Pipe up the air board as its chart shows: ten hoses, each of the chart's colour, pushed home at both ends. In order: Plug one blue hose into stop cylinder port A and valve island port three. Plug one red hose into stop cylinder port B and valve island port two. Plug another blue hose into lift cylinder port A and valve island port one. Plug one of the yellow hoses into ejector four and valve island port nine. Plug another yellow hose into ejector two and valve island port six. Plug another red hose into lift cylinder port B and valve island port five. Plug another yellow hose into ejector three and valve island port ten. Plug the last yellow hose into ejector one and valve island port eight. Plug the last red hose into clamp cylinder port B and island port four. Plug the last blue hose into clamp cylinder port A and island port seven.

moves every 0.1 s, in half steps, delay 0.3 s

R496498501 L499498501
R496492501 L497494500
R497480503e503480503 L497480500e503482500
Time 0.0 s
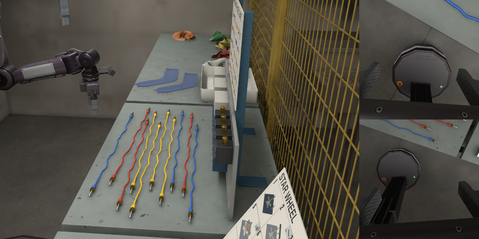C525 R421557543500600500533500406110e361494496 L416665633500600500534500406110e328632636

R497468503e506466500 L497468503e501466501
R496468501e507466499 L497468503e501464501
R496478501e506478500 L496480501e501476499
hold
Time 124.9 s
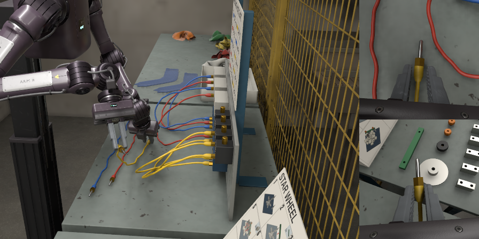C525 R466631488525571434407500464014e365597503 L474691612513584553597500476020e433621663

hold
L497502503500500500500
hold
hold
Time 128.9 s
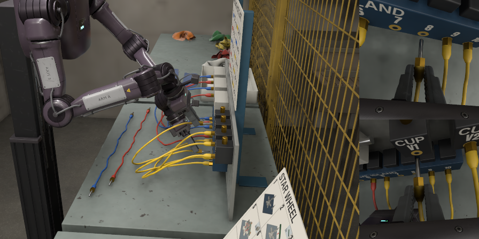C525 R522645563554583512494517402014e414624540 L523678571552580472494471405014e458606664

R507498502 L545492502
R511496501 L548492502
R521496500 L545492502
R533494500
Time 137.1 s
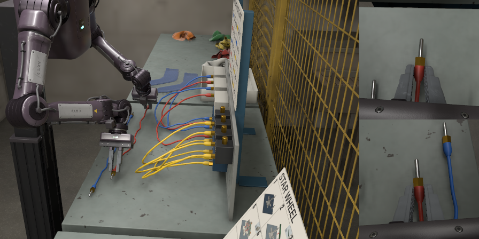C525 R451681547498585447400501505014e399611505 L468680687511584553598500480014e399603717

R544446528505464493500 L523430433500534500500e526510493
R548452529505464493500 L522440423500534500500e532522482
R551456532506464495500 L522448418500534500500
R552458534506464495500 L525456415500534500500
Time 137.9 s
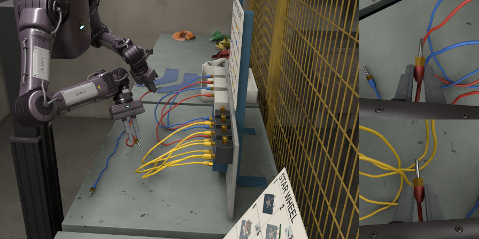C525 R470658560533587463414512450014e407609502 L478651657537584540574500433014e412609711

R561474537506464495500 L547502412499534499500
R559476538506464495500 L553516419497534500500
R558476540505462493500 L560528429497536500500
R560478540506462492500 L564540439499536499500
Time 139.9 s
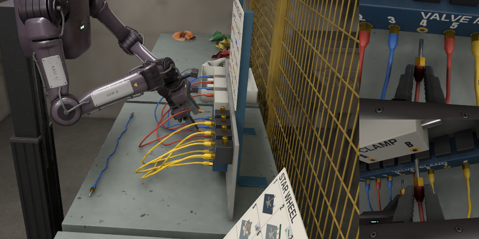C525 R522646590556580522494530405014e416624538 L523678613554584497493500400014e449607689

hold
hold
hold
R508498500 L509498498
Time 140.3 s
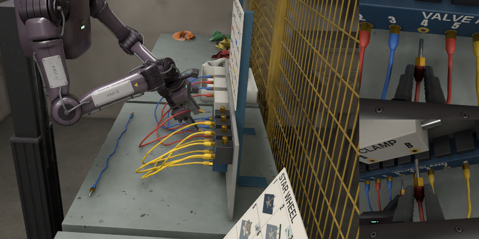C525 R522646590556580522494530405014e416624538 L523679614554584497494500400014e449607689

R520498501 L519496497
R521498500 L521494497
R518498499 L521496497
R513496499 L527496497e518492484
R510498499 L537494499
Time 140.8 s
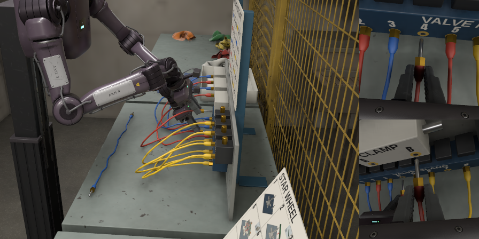C525 R525646590556580522494530405014e419623540 L526678613554584497494500400014e450607688

R507498499 L545492497
R509498498 L548492497
R520496498 L547492498
R533496497501500499500
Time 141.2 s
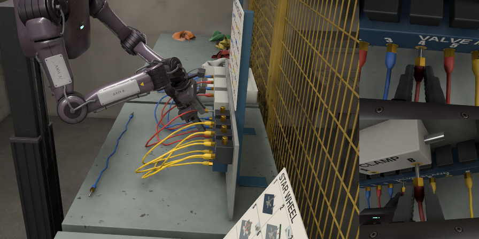C525 R527645590555580522494530405014e421623541 L531678613553585497493501400015e453606683

R544496498 L521492500
R545494497 L517492501
R537494496
R524494497 L518492499
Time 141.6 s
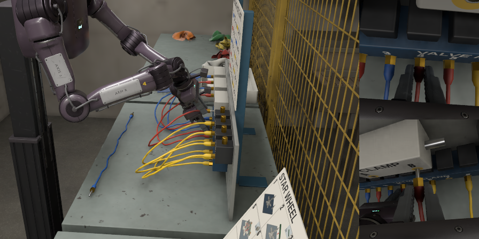C525 R530645590554581522494530405014e425622543 L534678613552585497493501400014e454606681

R517494498 L516492499
R511494498 L510492499
R510494499
R510494499
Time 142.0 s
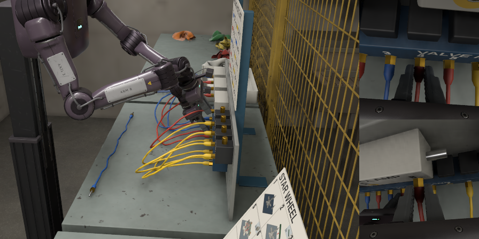C525 R533645589553582522494530405014e427621544 L534678613552585497493501400014e454606682

hold
hold
R510494499502502496510 L511492501499498496510
R510494499502502496506 L511492501499498496506
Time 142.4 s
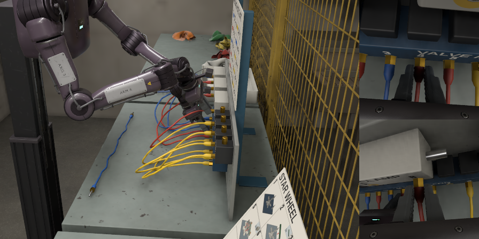C525 R533645590554581522494530405014e426622544 L534678613553585497493501400014e454606682

hold
hold
hold
hold
R483486494 L477488502
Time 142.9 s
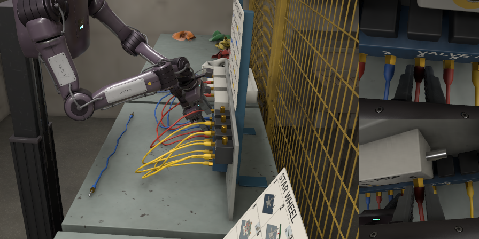C525 R534644590555581523494531405020e426621544 L535677613553584497494500400024e454606682

R463464483499504499500 L452476503499498499500
R443458470499514501500 L433466507499488499500
R430466461496528504500 L422462509500474500500
R422482452494536505500 L417462510500466500500
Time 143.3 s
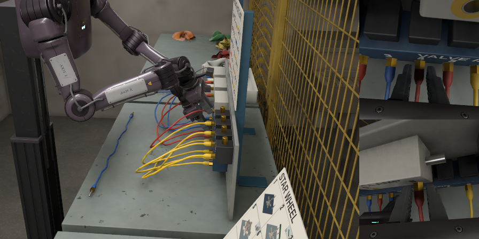C525 R531641587556580522493531405020e423623544 L531675613554584497494500400020e452606686

R420496448495538507500 L420462510501464499500
R422506447494538508500 L421464515503464500500
R420514448494536508500 L422468522501464501500
R417520451495536507500e464484433 L422478536500462500500
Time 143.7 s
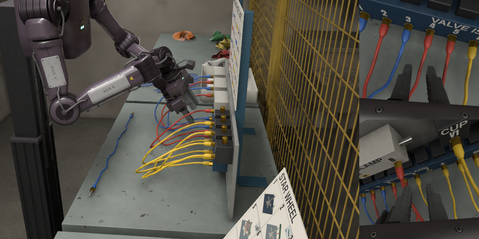C525 R515637578556583505469527409020e411625538 L514667615554584509517499401020e443611689

R419522452494538505500 L424488550500462500500
R419524452493538507500 L426496562500464500500e460504528
R420528454494538508500 L430502566500464500500e460502531
R420532454495538507500 L434504568501464501500
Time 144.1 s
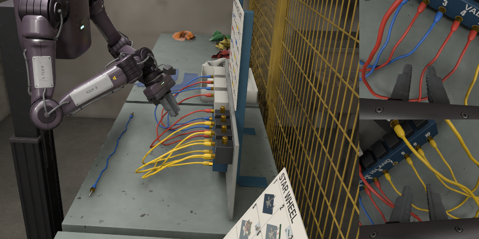C525 R498641566551585487443522421020e403621522 L497661623549584523544499410020e435614693

R420532454495536507500 L436506569501464501500
R421532455494536508500 L437506571501464499500
R420534456494538508500 L436506572501464499500
R421536458494536505500 L437508571501464501500
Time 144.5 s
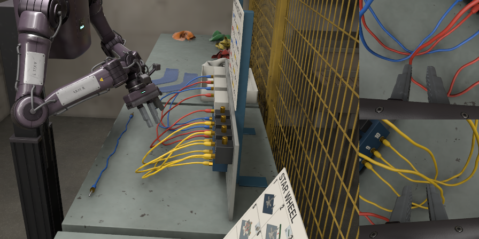C525 R480647556540587470422515439020e396614510 L482662637541584535566499425020e426613701

R423538457494536505500 L436508569501464501500
R423540457495536507500 L436508569500464500500
R423542459494536508500 L437510568500464500500
R424544461493538507500 L437512568500464500500
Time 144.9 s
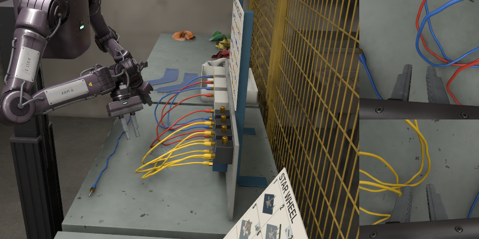C525 R463656546526587457407509464020e390607502 L468664653529584546584500446020e417608710

R428548463494538505500 L437516568500464500500
R432552464495536507500 L448530556503464500500
R438558470495534507500 L466552534503466500500
R452558476497528506500 L481560515500476500500
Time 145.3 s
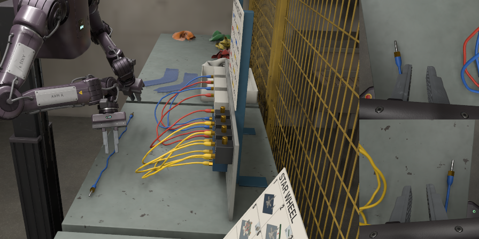C525 R446666537508585448400504491020e384603498 L454667668515584551596500472020e407601719

R472554485499514501500 L493554504500488500500
R486538494500504500500 L497538500
R494516497 L500516500
R497502500500500500500
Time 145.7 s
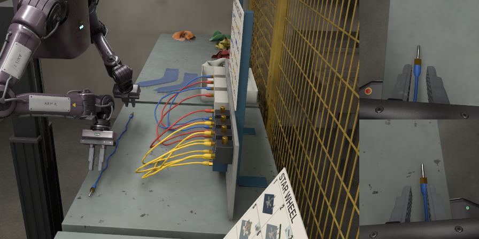C525 R436679531494584446401500511020e381602499 L449679673505584554600500490020e404603717

L497498500
R499498501
hold
hold
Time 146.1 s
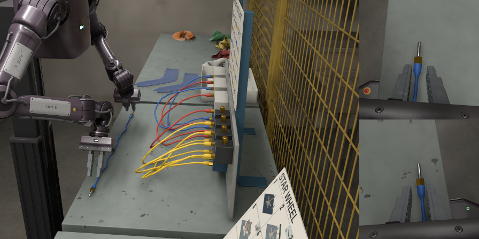C525 R436681531493584446401500512020e381603499 L449681673505584554600500491020e404604717

R500498503 L499498499
hold
hold
hold
R495534494500498500500 L498532510
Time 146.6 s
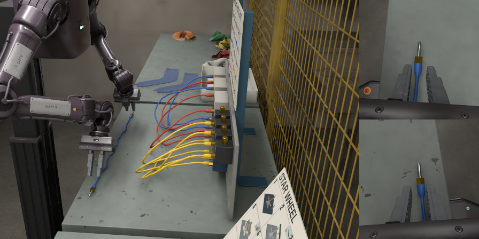C525 R436681531494584446401500512020e381603500 L449681673505584554600500490020e404604716

R492564488500496500500 L499562517
R493552490 L498552513
R497526494 L498528507
R497510497
R497504500
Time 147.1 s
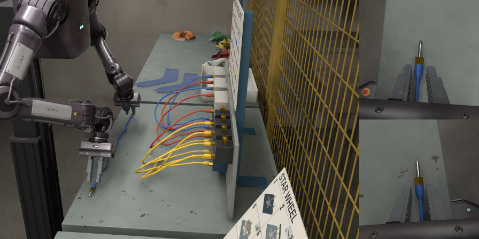C525 R435689530494584446400500510020e384603499 L449689675505584555600500491020e405605715

hold
R497504500500500500480 L499502501500500500480
hold
hold
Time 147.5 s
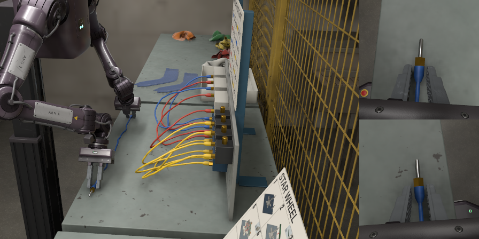C525 R435691529495584446400500510020e385604499 L449691675505584554600500490020e405605715

hold
hold
hold
R499498501 L499498501
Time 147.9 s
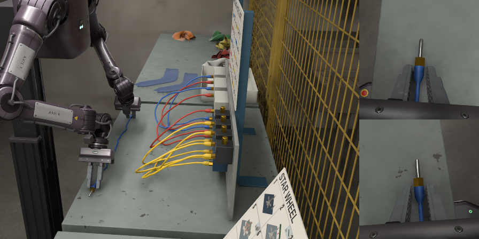C525 R435691529495584446400500510017e385604499 L449691675505584554600500490015e404605715

R503472506501496499500 L499472496500502500500
R508438512501490499500 L499440493500506500500
R520416519501480499500 L499422490500518500500
R536408527501470499500 L501416486500530500500
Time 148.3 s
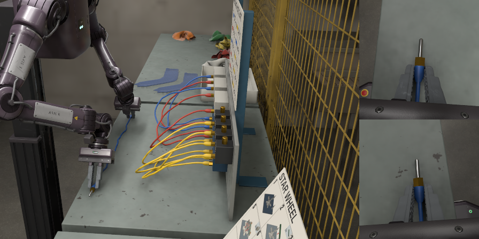C525 R435690529495584446400500509014e385603498 L449690675505584554600500490014e404605716

R551408532502464496500e509496495 L514418479500534500500
R561414534502462496500e510508505 L527428470500534500500e515490508
R569422537503464497500e515520513 L545444457500536500500
R575428538503464497500e520528522 L556458446500536500500
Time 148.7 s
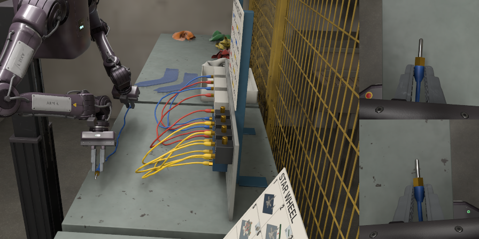C525 R442672534506585447400502491014e385600495 L450673672515584552596500473014e408597722

R579434539502464496500 L561464442500536500500
R582438539503464494500 L564468442501534499500
R584442542504464496500 L564470442501534499500
R588446544503462497500 L562470441500536500500
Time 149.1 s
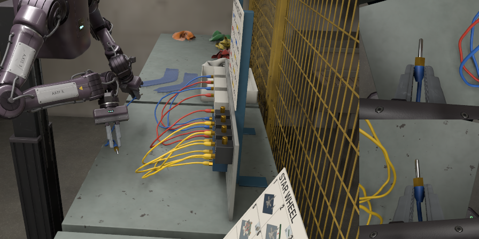C525 R458655543522586453407504463014e389606500 L461661662528584546586500448014e413601718

R590454545502462496500 L564472439497536500500
R591462547503464494500 L565474441499536499500
R594472550503464494500 L564474439500536500500
R594488553504464496500 L564474439500536500500
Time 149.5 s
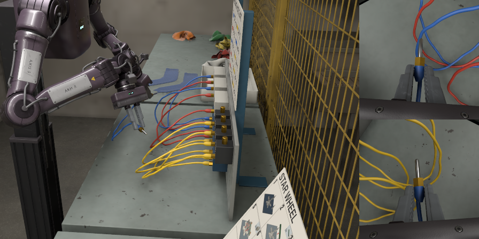C525 R478642552536586464421507439014e397615511 L476655649540584537568500427014e419608710

R591512553504462496500 L562474441499536499500
R584536554503462494500 L561474439499536499500
R570558550503464494500 L562476438500536500500
R559574544504464496500 L562474438499536499500
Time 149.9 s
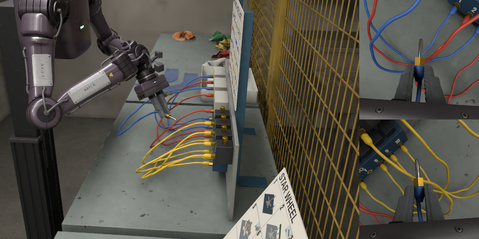C525 R499638564547586478442511420014e409621523 L491649635548584525545500411014e425614700

R546588539504462496500 L562476438499536499500
R534596534504462496500e537474466 L562478441500534500500
R523596528504466496500e531476472 L559486446500534500500
R515592522504470499500e522486485 L556498455499532499500
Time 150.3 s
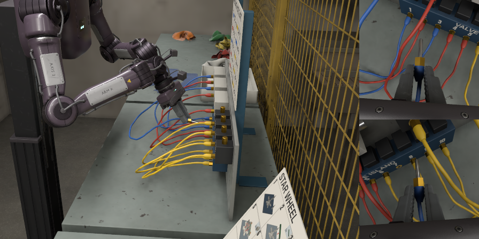C525 R515652575554584494467514407014e419618520 L505644622553584510519500402014e429618688

R508576515503480497500 L546514477499520499500
R502556509501490499500 L533524495
R497532506 L515518502
hold
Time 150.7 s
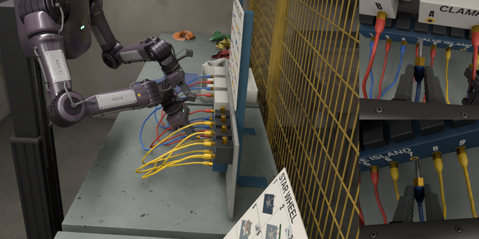C525 R521672581555583509491517402014e424614517 L519643610554584497494500400014e434620677

hold
hold
hold
hold
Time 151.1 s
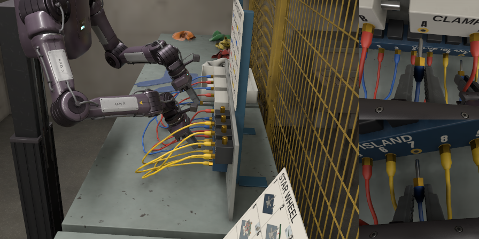C525 R521678582555583511494517402014e425614517 L523646610554584496493500400014e435619678

hold
R497502500
hold
hold
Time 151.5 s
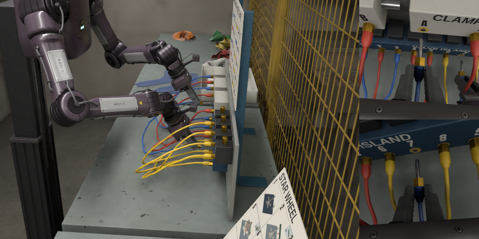C525 R521678582555583511494517402014e425614517 L523646610554584496493500400014e435619678

R499498501
hold
R504496502 L504498499
R515494502 L513496496
R523494501 L520496495
R521498500 L519498497
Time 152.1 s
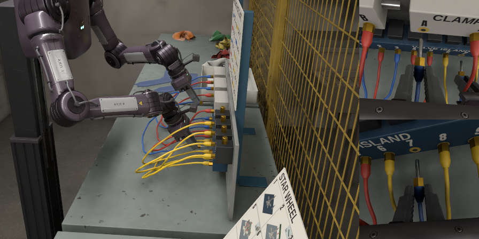C525 R521678582555583511494517402014e425614517 L523646610554584496493500400014e436619678

R526496498 L516498499
R536492497 L508498500
R547494498 L508498500
R550494498 L508498500
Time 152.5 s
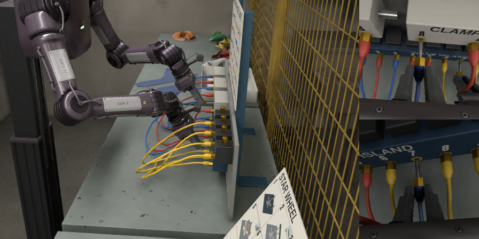C525 R525678582555583511494517402014e428614520 L527645609554584496494500400014e438618676

R547492498 L514498498
R534492499 L526496498
R526492498 L538494498
R518492499 L545496497
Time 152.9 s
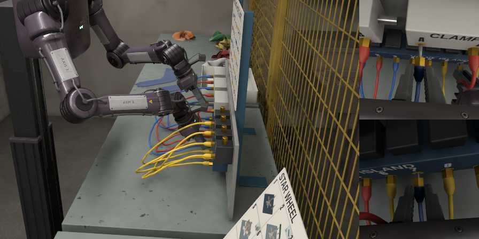C525 R532678581554584511494516401014e433614524 L528645609554584496493500400014e440618674

L545496497
R520492501 L536494497
L520494498
R514492501 L513494499
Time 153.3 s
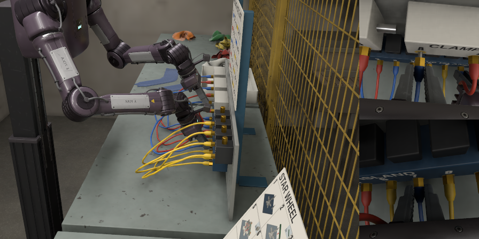C525 R532678581554584510494516401014e433614524 L533645609552585497493501400014e443616670

R511492501 L510494499
hold
R511492501 L510494499
hold
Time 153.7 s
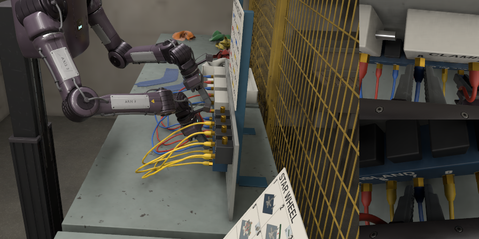C525 R532678581554584511494516401014e432614524 L534645609552585497493501400014e442617671

hold
R511492501503502497510 L510494499499500496510
R511492501503502497506 L510494499499500496506
hold
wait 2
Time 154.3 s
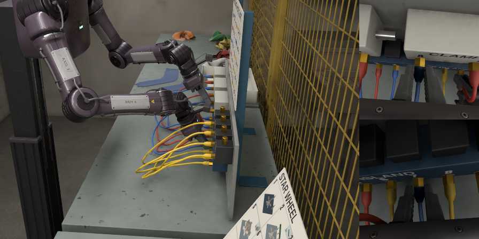C525 R532678581554583511494517402014e432614524 L534645609552585497493501400014e442617671

hold
R489476497500502500500 L484480501
R471450492500504500500e485498481 L469452501
R454426485499510501500e476500476 L458434511
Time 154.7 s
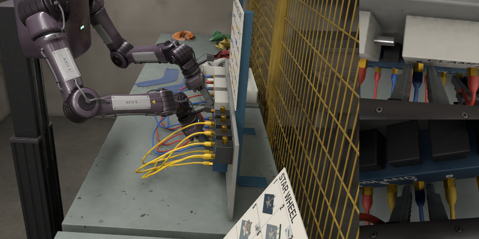C525 R534678581555583511494517402020e432614523 L536645609554584497494500400020e443616672

R443410479498514504500e467508487 L453432529
R440404473498518504500 L456448559
R436412469496518504500 L465476589
R438416464494518503500 L471496608
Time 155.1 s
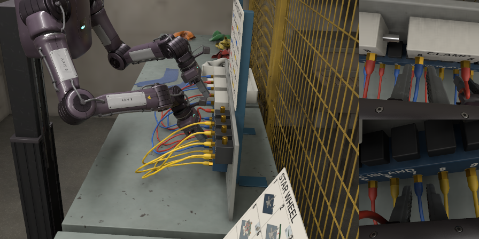C525 R526667579556583507490515402020e426614517 L529634611554584496493500400020e436620668

R438418456493518504500 L473504611
R438424443493518504500 L475506609500496500500e439512477
R440432431494520503500 L473508611500492500500e447508475
R442440418493520501500 L474508608500486500500e457504482
